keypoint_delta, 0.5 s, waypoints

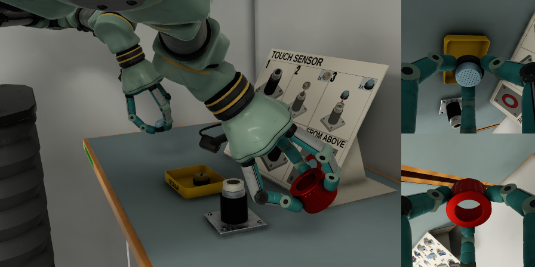R 132 249 632, 62 78 9, 71 -61 36, 45, tips 0 -30 146, 27 16 146, -26 15 146. L -99 276 1114, 34 94 5, 42 -21 88, 32, tips 0 25 146, 21 -12 145, -21 -12 145. Base. Camera 409, -1 26 97, 100 4 0

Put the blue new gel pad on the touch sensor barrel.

R500500499511491506490509496t500519493i470484483m528487486 L616498330494502485507496511t500489496i485508493m514508494 B500500500
